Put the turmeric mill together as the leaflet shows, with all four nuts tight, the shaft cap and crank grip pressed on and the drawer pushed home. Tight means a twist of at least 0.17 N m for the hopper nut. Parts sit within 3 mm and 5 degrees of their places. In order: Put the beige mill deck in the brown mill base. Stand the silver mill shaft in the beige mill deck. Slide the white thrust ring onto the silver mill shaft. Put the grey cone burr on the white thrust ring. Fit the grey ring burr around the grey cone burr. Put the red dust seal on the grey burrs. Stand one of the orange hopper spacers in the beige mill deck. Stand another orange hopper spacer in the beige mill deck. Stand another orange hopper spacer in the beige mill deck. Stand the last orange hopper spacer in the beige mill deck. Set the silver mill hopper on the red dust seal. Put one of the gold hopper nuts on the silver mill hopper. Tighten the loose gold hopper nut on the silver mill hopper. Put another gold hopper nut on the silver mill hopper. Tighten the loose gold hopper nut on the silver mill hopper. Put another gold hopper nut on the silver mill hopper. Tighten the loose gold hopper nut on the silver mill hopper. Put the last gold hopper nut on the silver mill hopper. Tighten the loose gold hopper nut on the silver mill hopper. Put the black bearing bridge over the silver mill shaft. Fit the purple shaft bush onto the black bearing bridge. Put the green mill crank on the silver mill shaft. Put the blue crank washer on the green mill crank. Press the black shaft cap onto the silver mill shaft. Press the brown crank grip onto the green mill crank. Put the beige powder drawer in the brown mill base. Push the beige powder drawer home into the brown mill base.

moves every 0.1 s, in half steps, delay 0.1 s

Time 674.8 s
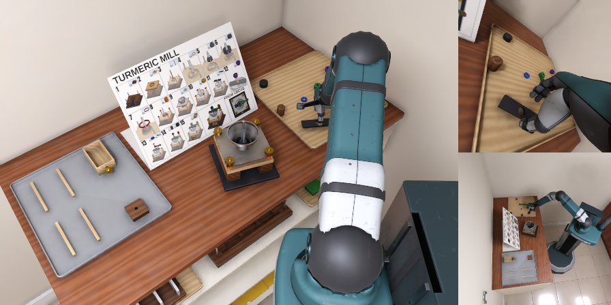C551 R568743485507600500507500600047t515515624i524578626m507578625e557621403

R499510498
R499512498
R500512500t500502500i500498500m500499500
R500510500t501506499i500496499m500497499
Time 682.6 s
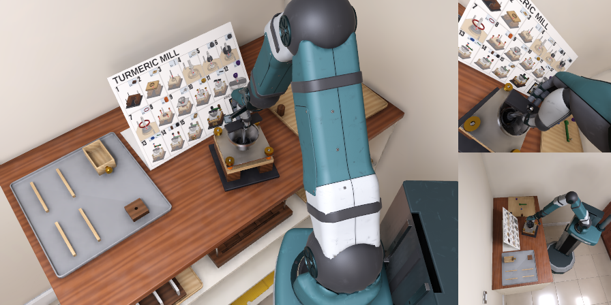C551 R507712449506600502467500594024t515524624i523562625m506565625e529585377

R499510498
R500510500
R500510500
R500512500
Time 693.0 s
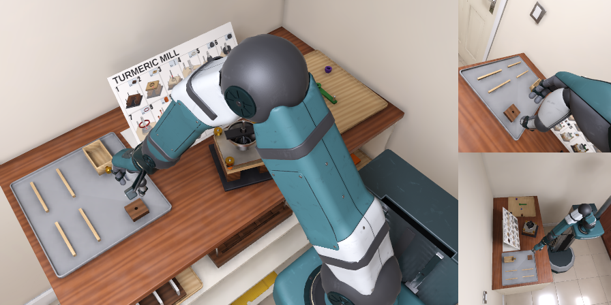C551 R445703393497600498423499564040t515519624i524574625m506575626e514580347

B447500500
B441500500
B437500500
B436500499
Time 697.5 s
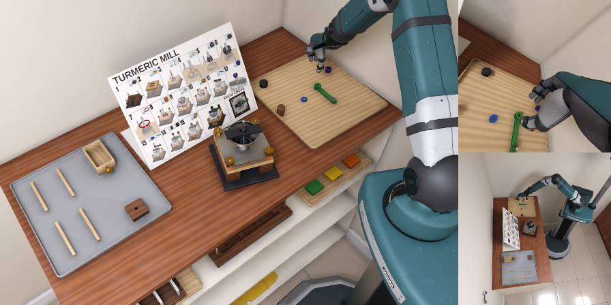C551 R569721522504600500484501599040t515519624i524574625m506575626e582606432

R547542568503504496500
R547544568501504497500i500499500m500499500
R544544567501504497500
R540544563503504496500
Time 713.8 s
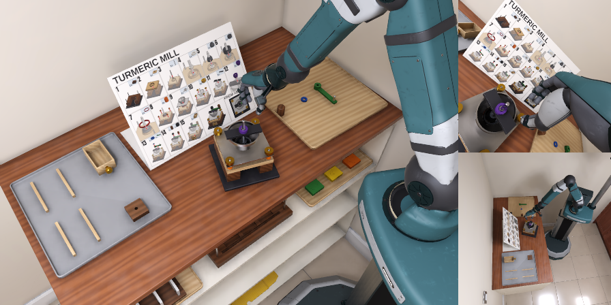C551 R515705460499600500444499583036t515521624i524572625m506573626e564579399

R558510567496528506500
R562512572498528505500
R565514573498528505500
R565518573498528505500i500501500
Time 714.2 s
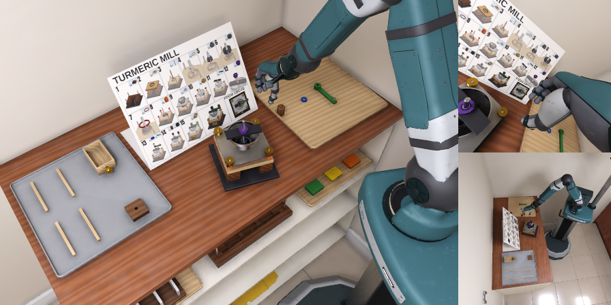C551 R527707474494600498461499592036t515521624i524572625m506573626e568583406

R564522571499528507500
R563528569499526507500
R561534566499526507500
R563538565502526508500t500499500m500501500
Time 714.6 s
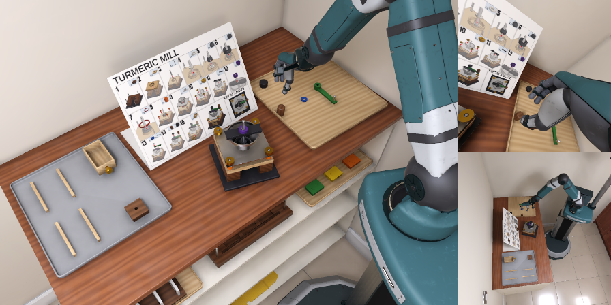C551 R539712489489599498481500598037t515521624i524573625m506573626e571589416

R562540563502524508500
R562540563501524506500
R561540564502524508500
R563540565502524508500
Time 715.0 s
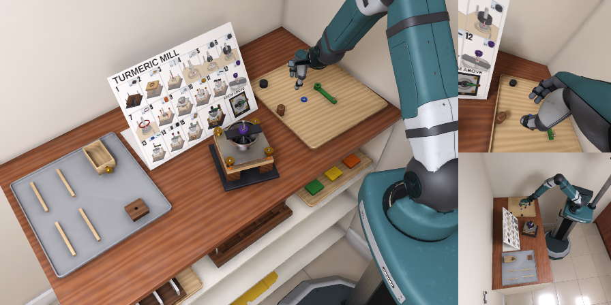C551 R551721502483599501499499600038t515520624i524573625m506574626e576599426

R563538565502524508500
R562538563502522508500
R558540558501520506500
R553540552501518506500
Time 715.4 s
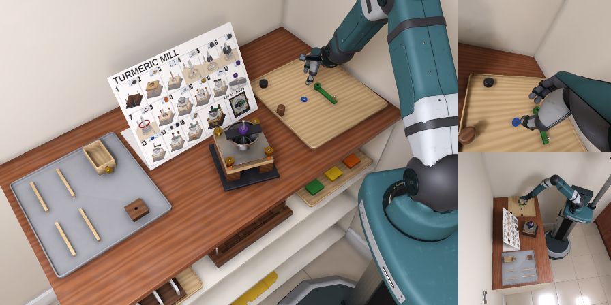C551 R564729516478597504516500599038t515520624i524573625m506574626e582610434

R545540545502514504500
R534538537501508502500
R527536527503506501500
R519530520503504501500
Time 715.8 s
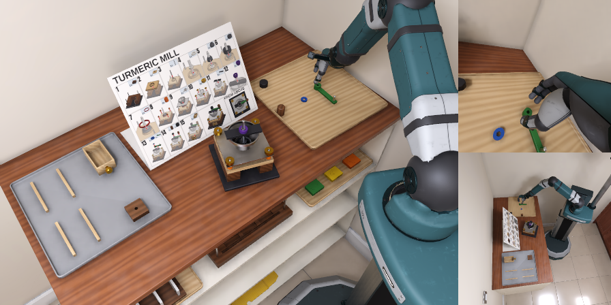C551 R572738525475597506525500597038t515520624i524573625m506574626e585620439

R514522511
R510512506
R506506504500500500500
hold
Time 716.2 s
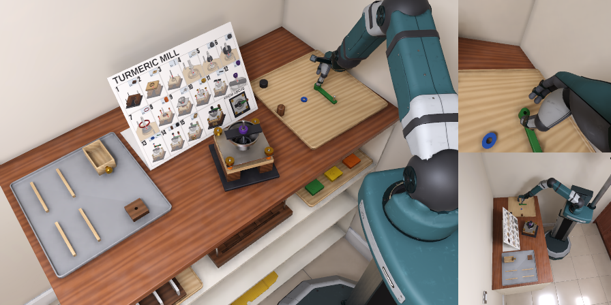C551 R574742528475597507527500596038t515520624i524573625m506574626e586623440

hold
hold
R500502500m500499500
R498506501
R498510501
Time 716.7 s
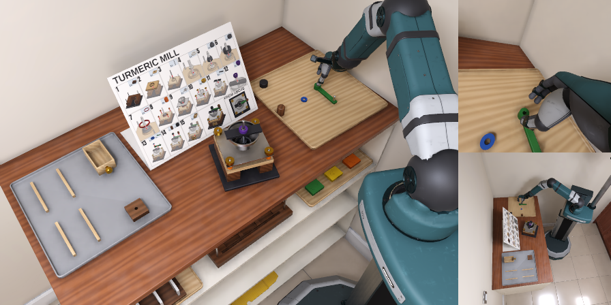C551 R574742528476597507527500596038t515520624i524573625m506573626e586624440

R498512501
R500512500t500501500i500499500
R500510500
R500510500
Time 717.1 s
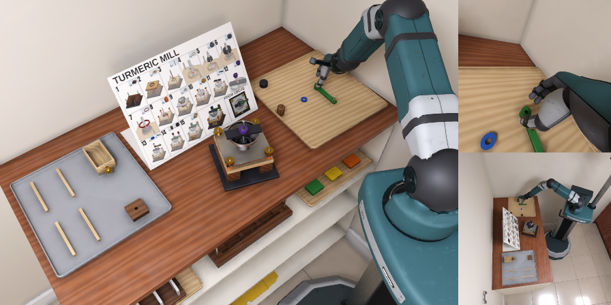C551 R574745528475597507527500596037t515521624i524572625m506573626e586626441

R498512501
R498512501
R500510500
R500510500
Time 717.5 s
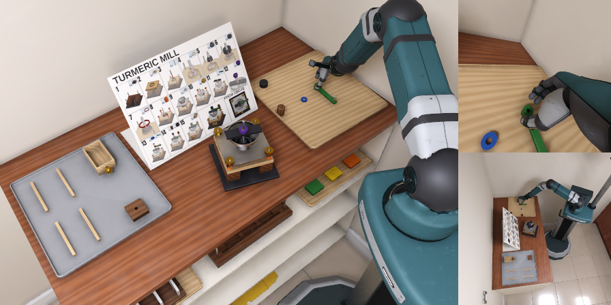C551 R574747528475597507526500596036t515521624i524572625m506573626e586628442

R500512500
R500512500
R500510500
R500506500
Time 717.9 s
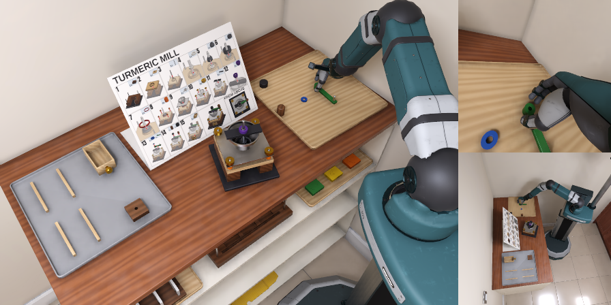C551 R574750528475597507526500596036t515521624i524572625m506573626e586630442

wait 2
Rt500501500i500499500m500498500
R501500497t500503500
R501502497t500507499i500497499m500496499
Rt500505500i500495500m500495500
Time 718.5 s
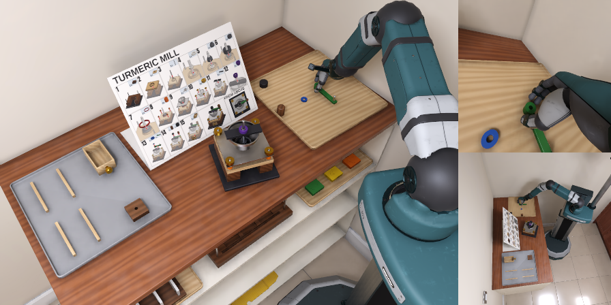C551 R574750528475597507527500596032t515524624i524571625m506571625e586630442

Rt500504500m500495500
Rt500503500m500496500
Rt500503500i500495500m500495500
Rt500504500i500495500m500495500
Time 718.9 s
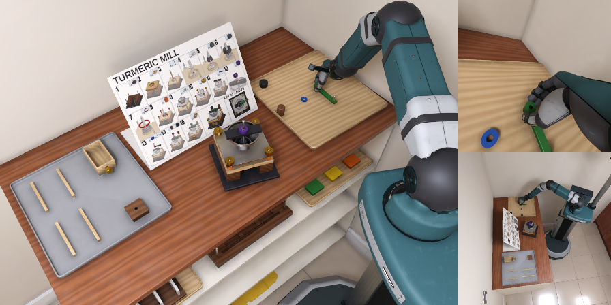C551 R574750528475597507527500596022t515528624i524566625m506565625e586631442

Ri500495500m500495500
Rt500499500i500495500m500499500
Rt500501500i500499500m500499500
Rt500506498i500498499m500497498
Rt501511497i499497498m500495498
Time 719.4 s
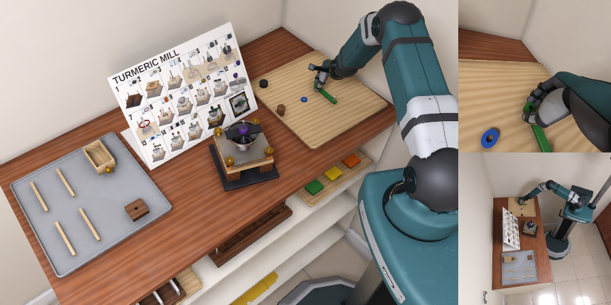C551 R574750528475597507527500596019t515528625i524562626m506562626e586631442

Rt500509498i499497499m500496498
hold
hold
R500492500
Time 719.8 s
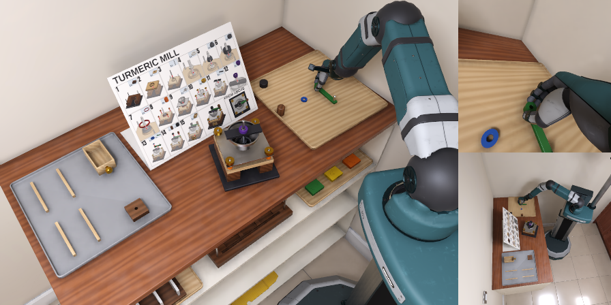C551 R574750528475597507527500596017t516530624i524562625m506562625e586631442

R500486500
R499474498
R497466495
R492458488
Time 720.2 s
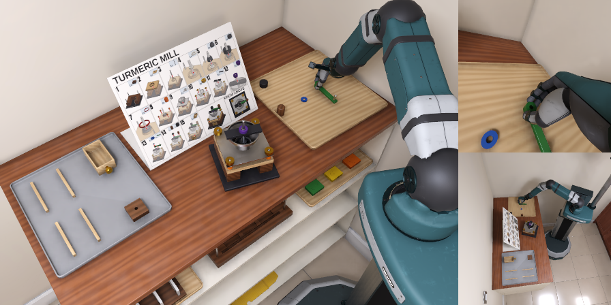C551 R574747528475597507527500596017t515530624i523562625m506562625e586626441

R484450481500498500500
R475442472500496500500
R468438462500494500500
R464438458500492500500t501508498i500496499m500495499
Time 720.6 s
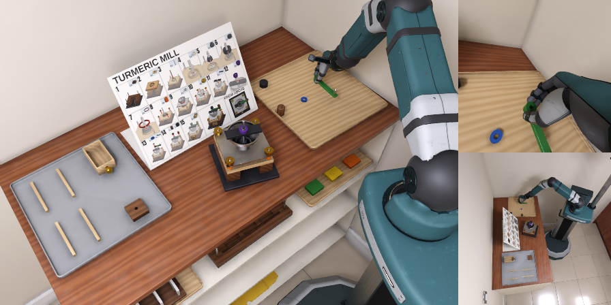C551 R570736523475597507525499597017t515530624i523562625m506562625e584614436

R461440457498492501500t501510497m500495498
R460442455497492499500t501511497i499495499m500494498
R459442453498492501500
R458446452498492501500i499495498
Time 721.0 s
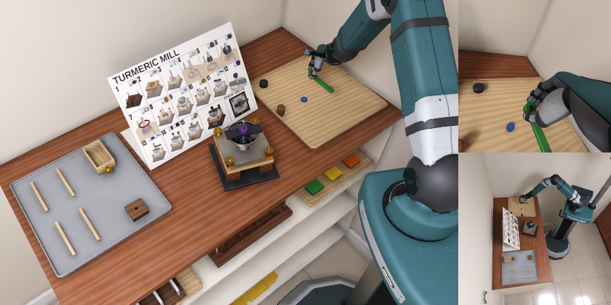C551 R562723514475597506519499598016t515531624i524561625m507562626e580601428

R453450450498490501500
R449460447500488500500
R445468443500488500500
R444476441497486499500
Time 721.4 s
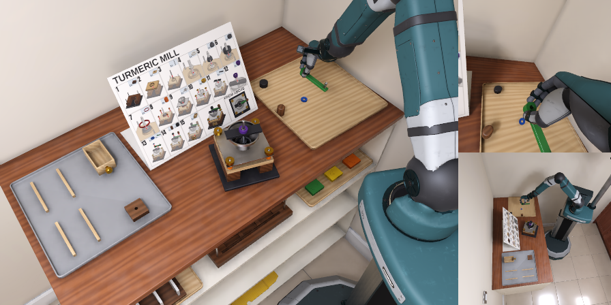C551 R553713503474597504512499599016t515530624i524561625m507562626e577592420

R443480439497486499500
R443482439500486500500
R443482439500486500500t502510497i499497499
R442482437498486501500t502509498
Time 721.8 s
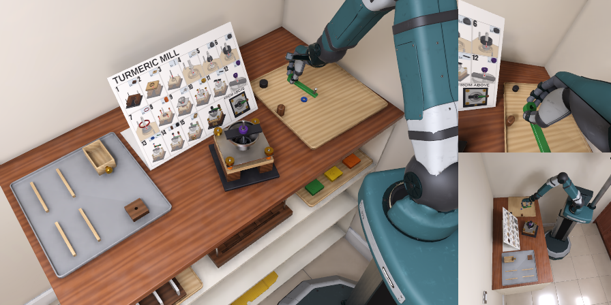C551 R541709490474597501502499600016t515530624i524561625m507562626e573586412

R442482437498486501500t501508498m499495498
R443480439500484500500
R444480441500484500500t501509498
R443482439500484500500t501508498
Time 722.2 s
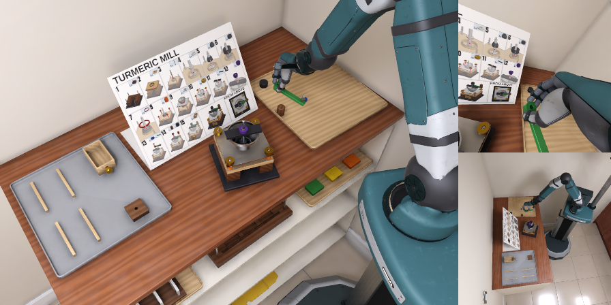C551 R530705477474597498490499600016t516530624i523561625m506562626e569581404

R444486436498484501500i500497499
R444492436498482501500t500508498
R447498439500482500500
R453502445500484500500
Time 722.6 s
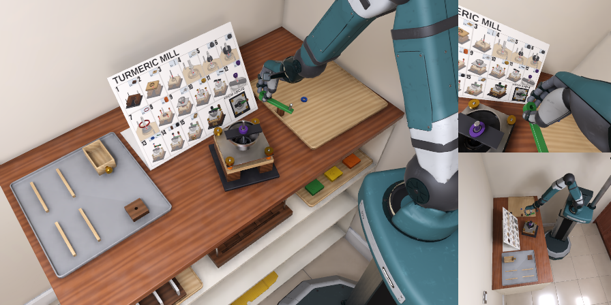C551 R519702464475597495478499598016t516530624i524561625m506562625e566578398

R459504449498486501500
R464506455498488501500
R469506464498490501500
R474506470498492501500
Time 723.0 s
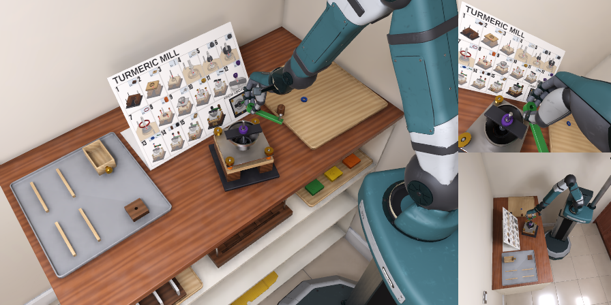C551 R511703454475597493469499595016t516530624i524561625m506562625e563578395

R481506476500494500500
R487504482500496500500
R490502489500496500500
R495500494
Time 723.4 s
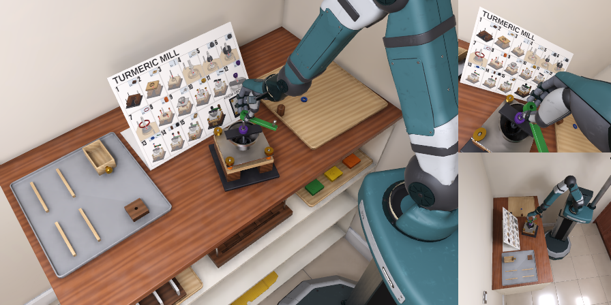C551 R508704449475597491465499594016t516530624i524561625m506562625e561578395

hold
hold
hold
R500500500501496497500
R498502501503490492500
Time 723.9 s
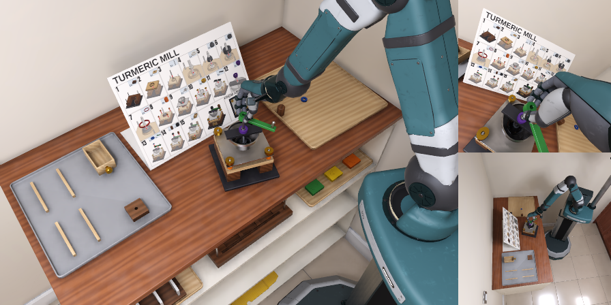C551 R507705449476597491464499593016t516530624i524561625m506562625e561578394

R498502501505486491500
R500502500505484488500
R499502498507482488500
R497504499507482488500
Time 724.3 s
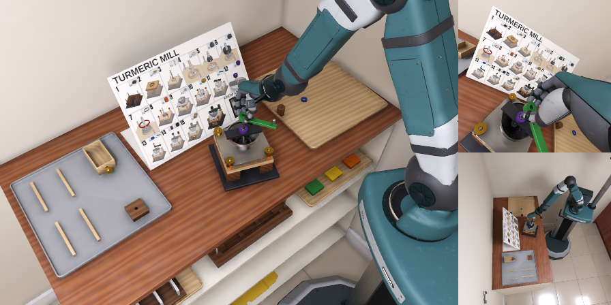C551 R507705449484598493454499589016t516530624i524561625m506562625e561578394

R497502499506484490500
R497502499505488491500
R499500498502492495500
hold
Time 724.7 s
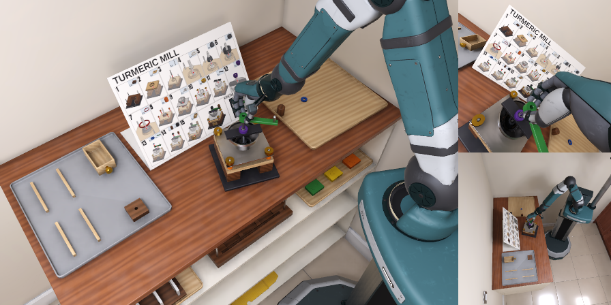C551 R507706449492600495445499583016t516530624i524561625m506562625e560579395

hold
hold
R501500502
R499502503498498496500
R499504503500496496500
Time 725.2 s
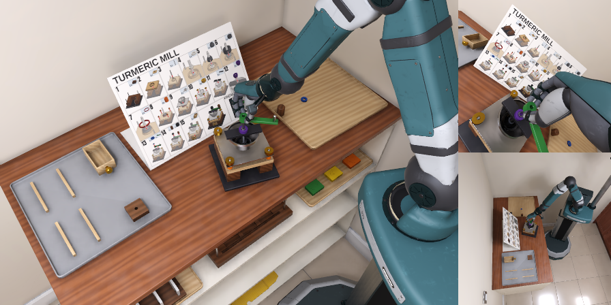C551 R507706449493600495444500583016t516530624i524561625m506562625e560579395

hold
R500502500
R502502499
R500504500
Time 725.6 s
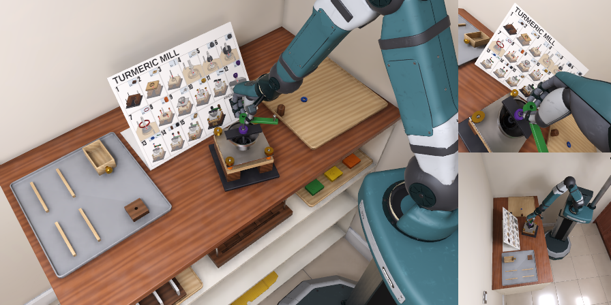C551 R507707449494600495443501582016t516530624i524561625m506562625e560579395

hold
R500502500
R500502500
R500504500
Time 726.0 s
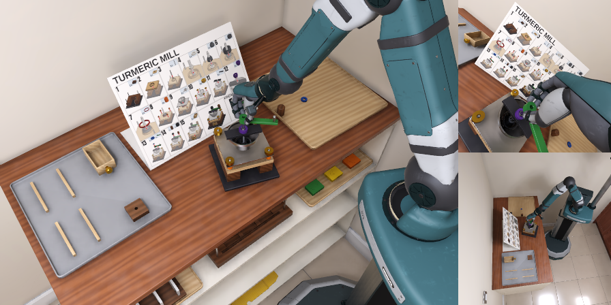C551 R507707449494600495443501582016t516530624i524561625m506562625e559580396

hold
R500502500
R502504499t499508498i499498500
R502506499
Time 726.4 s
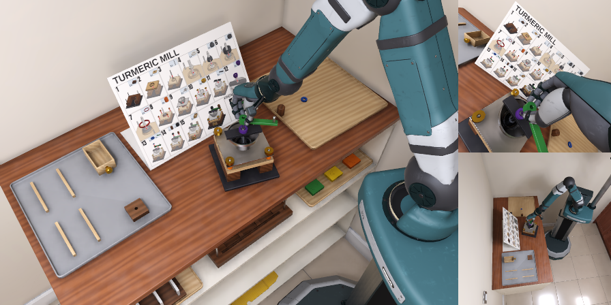C551 R507708449494600495443501582016t516530624i524561625m506562625e559580396

R501506502
R501504502
R500504500
R500506500
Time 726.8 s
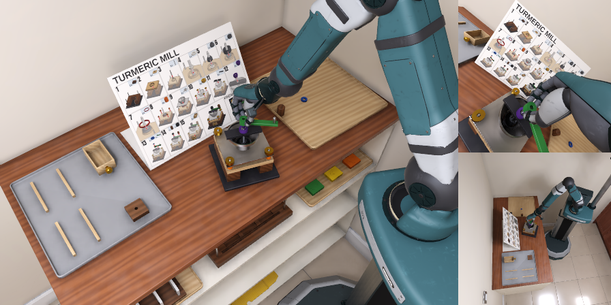C551 R507709449494600495443501582016t515530624i523562625m506562626e558581397

R500506500
R500506500
R500506500
R500506500
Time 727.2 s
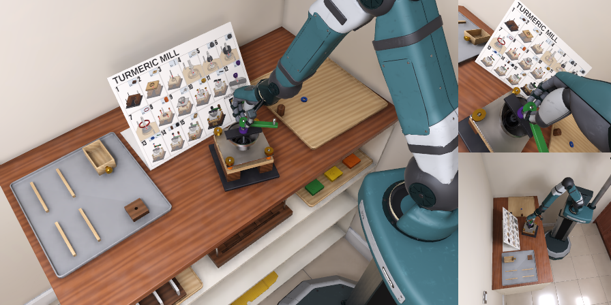C551 R507711449494600495443501582016t515530624i523562625m506562626e558581398

R500506500
R500504500
R500504500
R502504499
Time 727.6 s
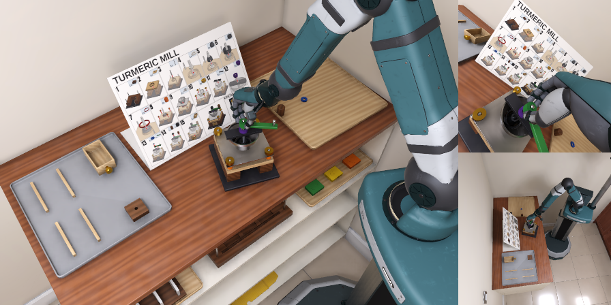C551 R507712449494600495443500582016t515530624i523562625m506562626e557582398

R500506500
R500506500
R500506500
R502506499
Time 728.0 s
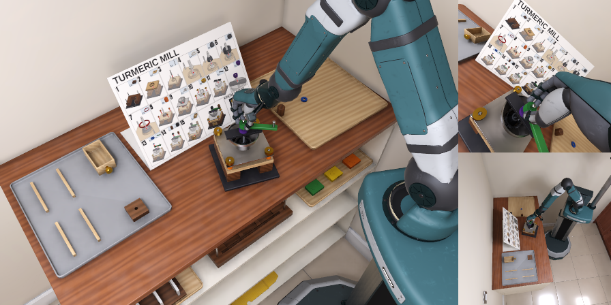C551 R507713449494600495443501582016t515530624i523562625m506562626e556583399

R502506499
R500504500
R500504500
R501504502
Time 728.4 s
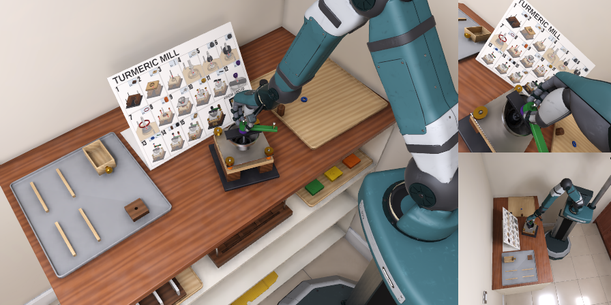C551 R507714449494600495443500582016t515530624i523562625m506562625e556583400

R501504502
R500500500t501510497i500497499m500494497
hold
hold
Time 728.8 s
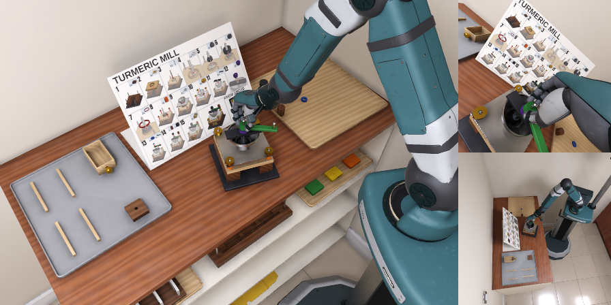C551 R507714449494600495443501582016t515531624i524561625m506562625e556584400

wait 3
Rt500506499i500498500m500496499
R500500500501496497500i500499500
R499500498504492496500t500505499
R497500499505488493500
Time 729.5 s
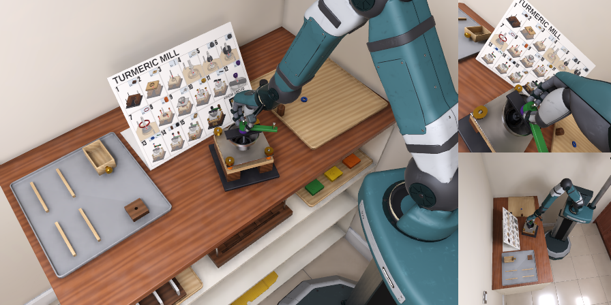C551 R507714449495600496441501581017t515530624i524562625m506562625e556583399

R497500499506484490500t500505499
R497500499508480489500
R498500496511478490500
R498500496511480490500t500505499m501497499
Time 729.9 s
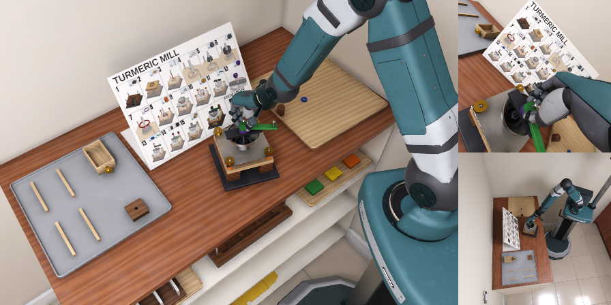C551 R507714449502600501432501573017t515530624i524562625m506562626e555583399

R499502498511480490500
R499502498511480490500
R498500496509482491500
R498500496508484494500
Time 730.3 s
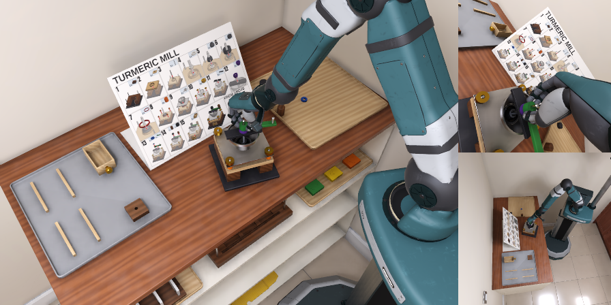C551 R507714449508599510421500562017t515530624i524562625m507562626e555583399

R499500498506488495500
R499500498504492498500
R500500500502498499500
hold
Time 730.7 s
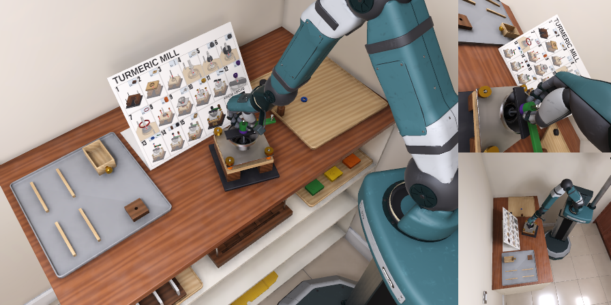C551 R507714449510598515417500556017t515530624i524562625m507562626e555583398

hold
Rt501504499
Rt500502500i500499500m500499500
Rt500499500i500501500m500501500
Rt500497500i500503500m500503500
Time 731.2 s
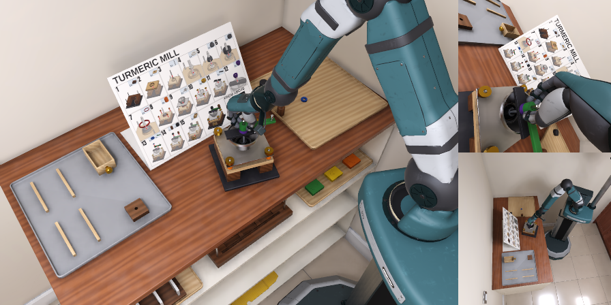C551 R507714449510598515417500556018t515529625i524562626m507563626e555583398

Rt500495500i500505500m500505500
Rt500492500i500509500m500509500
Rt500495500i500507500m500507500
Rm499504500
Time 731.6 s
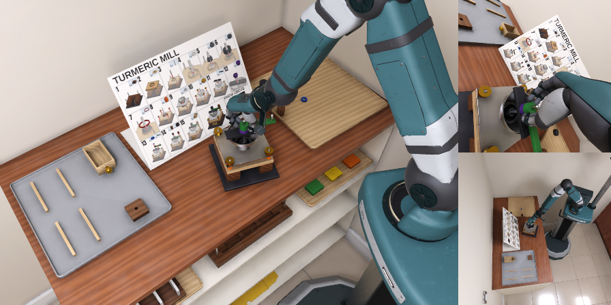C551 R507714449510598515417500556033t515522625i524570625m507571626e555583398

Rm499500499
hold
Rt500499500i500502500m500501500
R500498500m500502500
R500494500
R500486500498502501500
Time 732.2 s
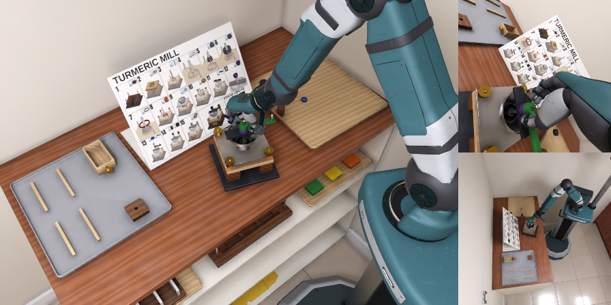C551 R507714449510598515417500556036t515522625i524573625m506572625e555583398

R500474500497506504500
R501464502495512507500
R503460505491518509500
R510466515489524510500
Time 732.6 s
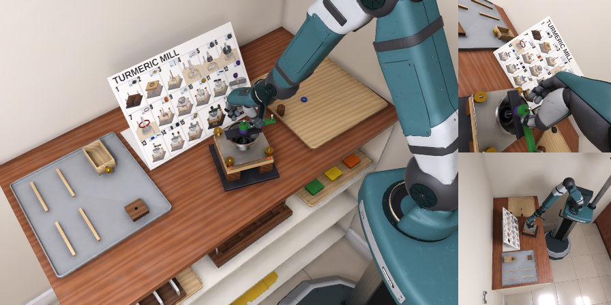C551 R507707449507599510422499563036t515521625i524573625m506573625e559579395

R516472528487528511500
R522480536489530510500
R527490540491528509500
R521496530494518505500
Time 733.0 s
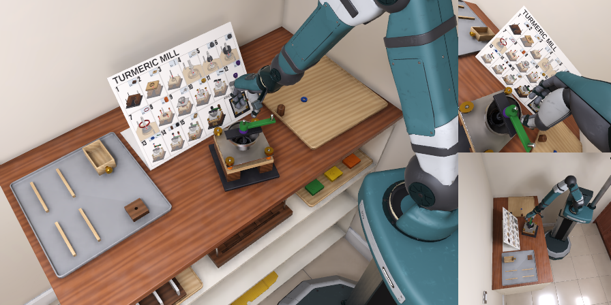C551 R511703455501600501437500578036t515521625i524573625m506573625e563578395

hold
R504500503500502500500
hold
hold
